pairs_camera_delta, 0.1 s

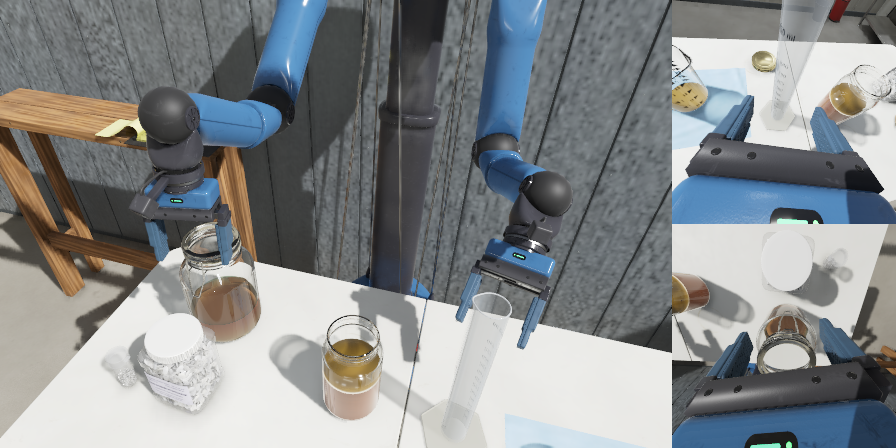R -226 45 714, -2 85 53, -100 -5 5, 94. L 228 150 658, -44 88 -19, -84 -33 43, 80. Camera 710, 0 -79 -62

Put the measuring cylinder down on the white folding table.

R: position x=+0 y=+1 z=+0 | L: position x=+11 y=-20 z=+4 rotation rx=+0.1 ry=+0.1 rz=+0.1
